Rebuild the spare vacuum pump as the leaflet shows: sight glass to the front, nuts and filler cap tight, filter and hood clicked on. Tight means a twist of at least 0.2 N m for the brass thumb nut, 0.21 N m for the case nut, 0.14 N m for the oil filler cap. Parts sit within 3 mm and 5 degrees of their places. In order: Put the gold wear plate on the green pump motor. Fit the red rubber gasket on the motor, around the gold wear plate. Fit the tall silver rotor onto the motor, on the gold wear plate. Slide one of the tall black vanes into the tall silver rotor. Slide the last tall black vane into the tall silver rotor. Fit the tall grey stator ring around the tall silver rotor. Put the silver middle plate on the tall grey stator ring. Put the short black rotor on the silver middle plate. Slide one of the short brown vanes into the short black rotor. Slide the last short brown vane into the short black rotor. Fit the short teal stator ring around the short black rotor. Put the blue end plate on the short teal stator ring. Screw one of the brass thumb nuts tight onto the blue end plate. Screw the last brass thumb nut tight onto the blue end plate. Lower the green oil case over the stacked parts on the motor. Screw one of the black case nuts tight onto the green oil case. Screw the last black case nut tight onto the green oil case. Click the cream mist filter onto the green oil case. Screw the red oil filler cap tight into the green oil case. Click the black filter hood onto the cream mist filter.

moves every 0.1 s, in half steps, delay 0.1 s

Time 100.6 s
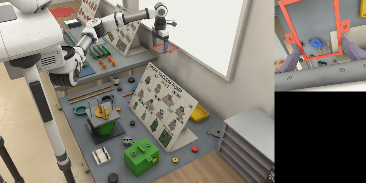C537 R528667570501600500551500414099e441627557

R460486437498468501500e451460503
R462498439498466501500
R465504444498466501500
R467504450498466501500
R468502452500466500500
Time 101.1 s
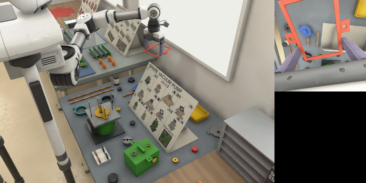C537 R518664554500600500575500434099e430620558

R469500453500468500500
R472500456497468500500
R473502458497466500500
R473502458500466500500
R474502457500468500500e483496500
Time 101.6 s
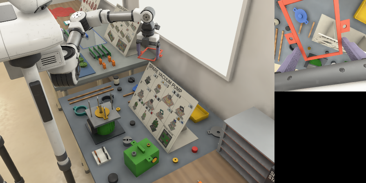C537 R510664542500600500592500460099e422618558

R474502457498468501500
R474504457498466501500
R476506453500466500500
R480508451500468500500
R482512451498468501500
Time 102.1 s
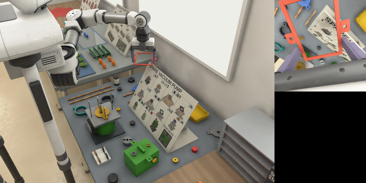C537 R503666529500600500600500491099e418615557

R485516452498466501500
R484518450500466500500
R486520446500468500500e507504500
R491526445500468500500
R494530443498468501500e526520506
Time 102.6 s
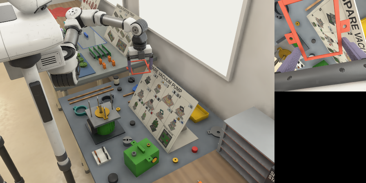C537 R499670515500600500598500522099e418612556

R493530439498468501500e533530508
R492530437500470500500
R493524449500478500500
R495516462499486498500
R496510481
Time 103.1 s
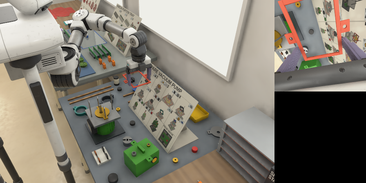C537 R497678501500600500589500546099e426615557

R498504494500498500500
hold
hold
B499500500
B492500500
B479500500
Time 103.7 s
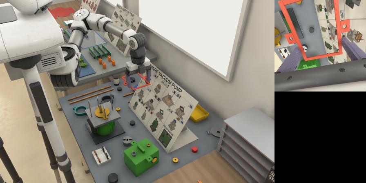C537 R497679499500600500588500547099e427615556

B465500500
B453500500
B445499500
B441499500
B440500500
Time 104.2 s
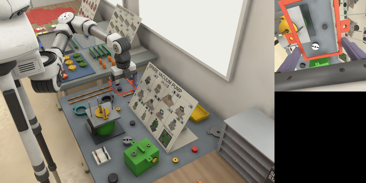C537 R477679488500600500588500547099e410615547

B444500500
B451500500
B462500500
B475500500
B490500500
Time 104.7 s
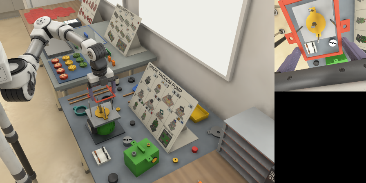C537 R453678475500600500588500547099e385615533

hold
R504502502
hold
hold
hold
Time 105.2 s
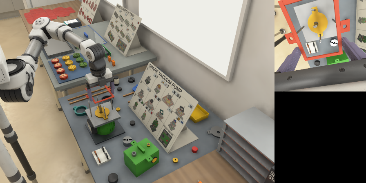C537 R453679475500600500588500547099e383615532

hold
R499508498
R499512496
R499514496
R500514497
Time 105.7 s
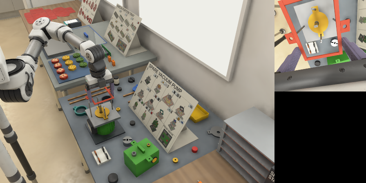C537 R452680474500600500588500547099e383615532

R500512500
R500510500
R500508500
R500506500
hold
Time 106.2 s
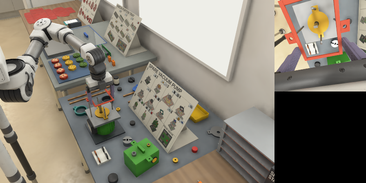C537 R452683474500600500588500547099e384616533

R500502500
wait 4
R498500501
R498502501
hold
R500504500
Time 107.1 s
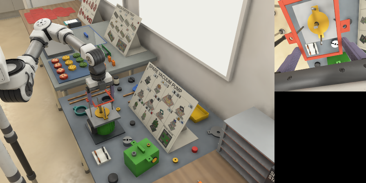C537 R452684474500600500588500547099e384617533

R501506502
R498506501
R498506501
R498508501
R500508500
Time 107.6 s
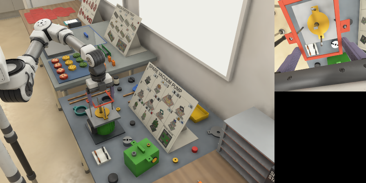C537 R452685474500600500588500547099e383617533

R500508500
R500508500
R500506500
hold
hold
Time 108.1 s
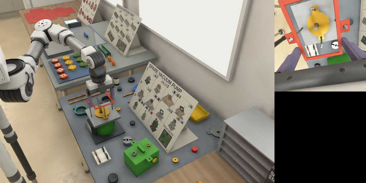C537 R452687474500600500588500547099e384618533

hold
R500506500
R500512500
R502518499
R503520500
R501524502
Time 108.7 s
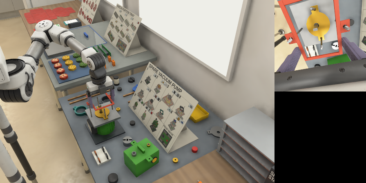C537 R452690474500600500588500547099e385619533

R498526501
R498528501
R498530501
R500532503
R498532501
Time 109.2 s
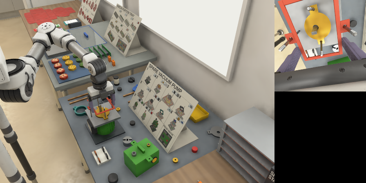C537 R452697475500600500588500547099e386622534

R500530500
R500528500
R500526500
R500526500
R500524500
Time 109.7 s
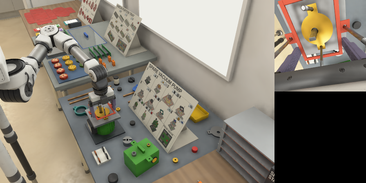C537 R452705475500600500588500547099e388626535

R500518500
R500514500
R500512500
R500508500
R500506500
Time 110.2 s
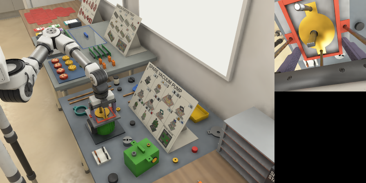C537 R452710475500600500588500547099e389629535

R500504500
R500504500
hold
hold
hold
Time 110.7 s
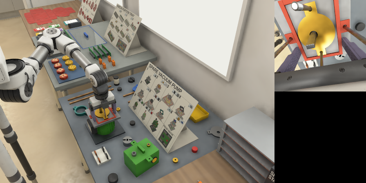C537 R452711475500600500588500547099e389629535

R500500500500500500514
hold
hold
hold
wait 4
R500484500
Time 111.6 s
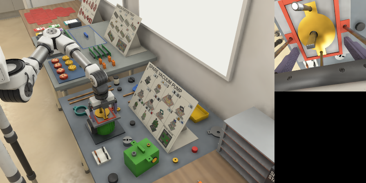C537 R452711475500600500588500547110e389629535

R498462501
R498436501
R502418499
R502408499
R503404498
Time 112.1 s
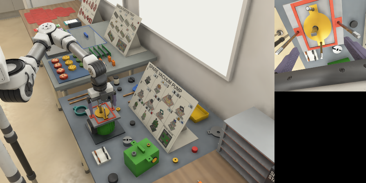C537 R452696475500600500588500547110e386622534

R515410490501498502500
R532426480501494502500e534474486
R555464463500486500500e572512488
R574500452500476500500
R584522445500472500500e606510469
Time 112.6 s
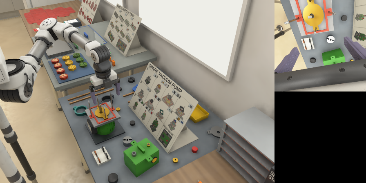C537 R461678469500600500584500554110e392616531

R581530445500470500500
R571548452499478498500
R557568462500486497500
R535586477
R516596488
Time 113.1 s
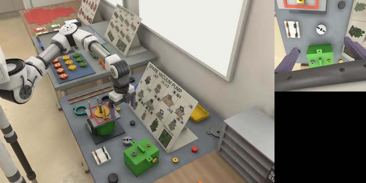C537 R479691456500600501572500570110e417620522

R505596497
R502588499
R500568500
R500546500
R500522500500498500500
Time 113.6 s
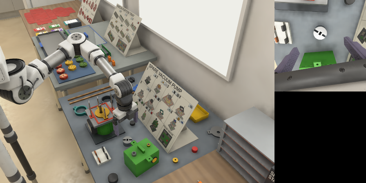C537 R481713455500600501572500570110e423631521

hold
R500502500
hold
R500500500
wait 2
R501498502
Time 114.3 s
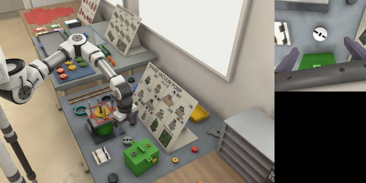C537 R481715455500600501571500570110e423633521

hold
hold
hold
R500514500500500500494
R498530501
R498546501
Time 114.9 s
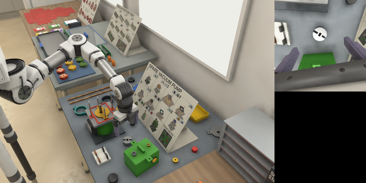C537 R481716455500600501571500570110e423633521

R500554500
R498558501500502500494
R498554501500502500494
R498544501500500500494
R500536503499500498494
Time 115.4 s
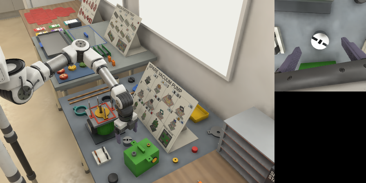C537 R480730456499600501572500570098e425641520

R498528501499500498494
R498520501500500500494
R500514500500500500494
R501514502500500500494
R501508502500500500494
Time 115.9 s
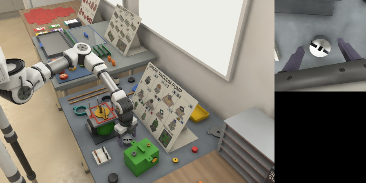C537 R480737456500600500572500570082e426645520

R500502500500500500494
R500500500500500500494
R500500500500500500494
R500500500500500500494
R500500500500500500460
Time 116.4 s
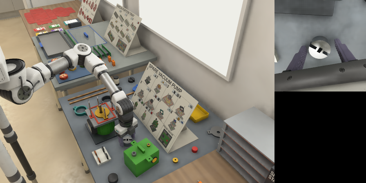C537 R480738456500600500572500570068e426645520

R500500500500500500460
R500500500500500500460
R500500500500500500490
R500500500500500500490
R500500500500500500490
hold
R499500498
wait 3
R502484499500502500500
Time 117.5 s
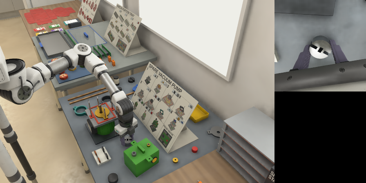C537 R480738456500600500572500570047e426645520

R502466499500506500500
R500442500500514500500
R498424501500520500500
R498412501500524500500
R500408500500528500500
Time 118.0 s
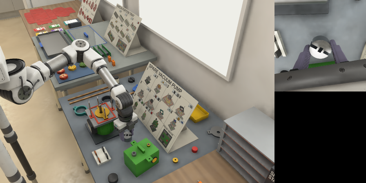C537 R480727456500600500578500562047e424639521

R502410499500532500500e485460503
R503414500500532500500
R501418502500532500500
R500420500500534500500
R495422503501534502500
